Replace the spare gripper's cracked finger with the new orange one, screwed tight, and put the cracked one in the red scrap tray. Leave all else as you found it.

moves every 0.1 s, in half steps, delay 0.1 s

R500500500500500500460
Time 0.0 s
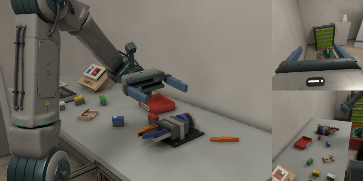C518 R513569445553507415415500447110e447507439

R499496502
R498490504500498500460
R491488518502490501460
R479492537502480501471
R465504565504466502500
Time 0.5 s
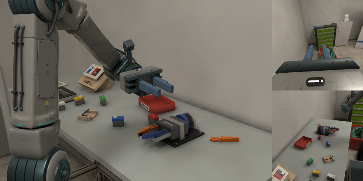C518 R512567448556508418417500444024e446507438

R451518592505454503500
R441530611507444504500
R435540624508438506500
R431546627506436510500
R428548629504436511500
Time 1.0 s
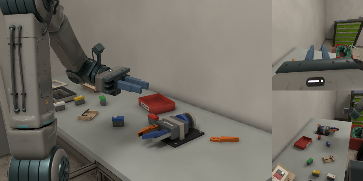C518 R500573471584513447446501416024e440506437

R427548631501434512500
R427550631501434512500
R425550630500436513500
R423552629498436517500
R420554630495434518500
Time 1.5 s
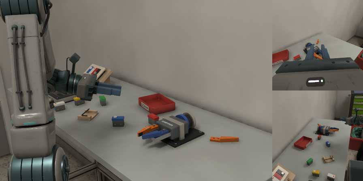C518 R479586507597524505505500400024e435508444

R419554629494434517500
R417554628492436516500
R416556626490436515500
R415556623489436517500
R415558623487436516500
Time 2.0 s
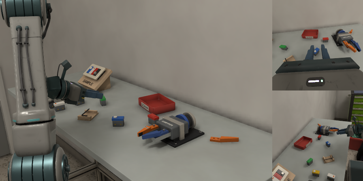C518 R458601539576539553558498418024e433511453

R417558619486438515500
R421560612484442514500e504528554
R432556593487450512500
R445550573488460510500
R467540548492472507500
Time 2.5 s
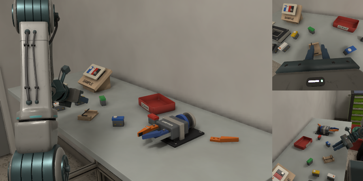C518 R437616566538554575589499455024e434517466

R484526528
R496514512499494502500
R501506503
hold
hold
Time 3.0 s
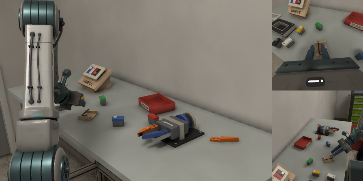C518 R434621571529558576593500464024e436521471

hold
R502506505
R504512509500498500500
R510524516500496500500
R512534520500494500500
R510538521
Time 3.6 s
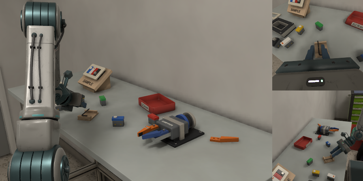C518 R435623573528558577594500465024e436523474

R507534517500496500500
R504528509
R503522504
R502516501
R500510500
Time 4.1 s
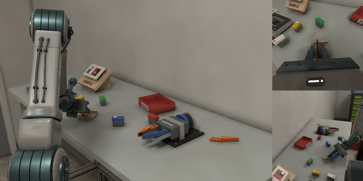C518 R436632577526558577595500468024e439528480

hold
hold
hold
R500500500500500500476
hold
hold
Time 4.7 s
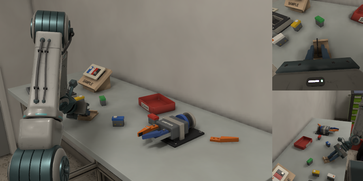C518 R436633577526558577595500468024e439529481

hold
R501494498
R501484498
R501468498
R500454500
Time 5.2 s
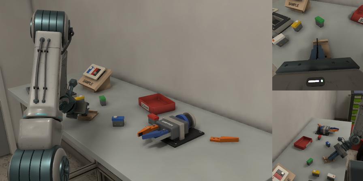C518 R436632577526558577595500468004e439528480

R500452500
R500460500
R500476500
R500488500
hold
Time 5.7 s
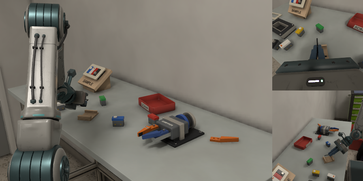C518 R436622577526558577595500468004e438523474

hold
R507498495504508506500
R515494488506518514500
R530488477509532522500
R541482467512544533500
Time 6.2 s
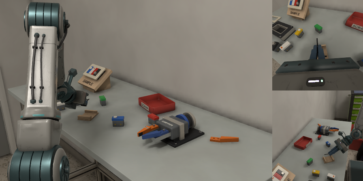C518 R438621576528557577593505463004e438522473

R553480457517558542500
R560478452523566548500
R561478450525570548500
R562480449527572549500
R560482448529572548500
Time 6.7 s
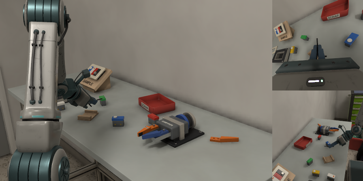C518 R451616565544558568555543428004e441518466

R559482449533572546500
R559482449534570544500
R559484449535570542500
R559484449537572541500
R559484449538572540500
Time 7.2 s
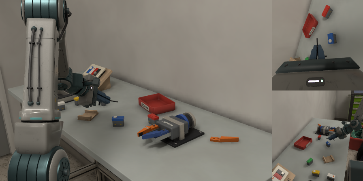C518 R466612552559562553483573433004e443514459

R558484449539572538500
R558486449540572536500
R555486449541572534500
R555488449544572533500
R555486449545572532500
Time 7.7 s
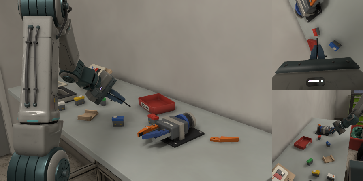C518 R481608539566567535432572491004e444511452

R555488449543572531500
R554488451544574529500
R554488451544574529500
R554490451543574526500
R553492453544574524500
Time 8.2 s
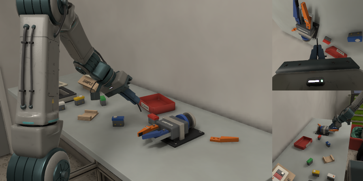C518 R494605526565574519434542562004e446509445

R548498455540570523500
R543504459537564521500
R534510468529550515500
R524516479520536510500
R514518487511520505500
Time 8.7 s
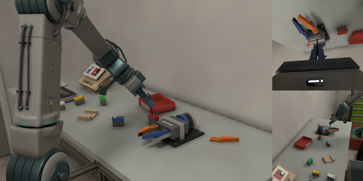C518 R506605515558581509478505597004e448508441

R505516494
R501510498502502501500
hold
hold
hold
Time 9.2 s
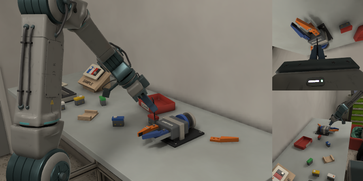C518 R508608514557582507487500599004e449508442

R498502499499500502500
R499506497
R497510496500500504500
R498514495500500504500
R499516497
R500516500
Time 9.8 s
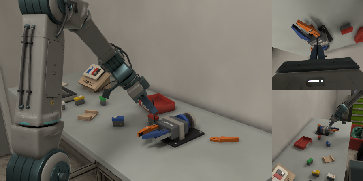C518 R507610513555583507488500599004e449508443

R499514502
R498510499
R499506497
R501508498
hold
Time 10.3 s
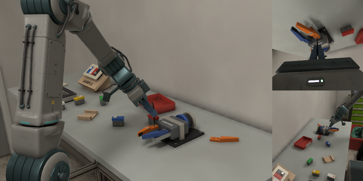C518 R507612513555583508487499599004e450509444

hold
R499506497499498502500
R497504496499496502500
R497504496499494502500
R497504496
R498502499497496501500
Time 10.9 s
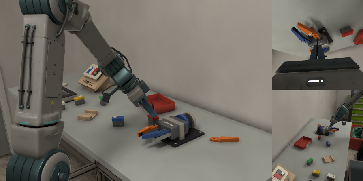C518 R507612513555583509484499599004e449509443

R497502501497496501500
R499502502499494502500
R503502504499494502500
R504502502499494502500
R504500500500496500500
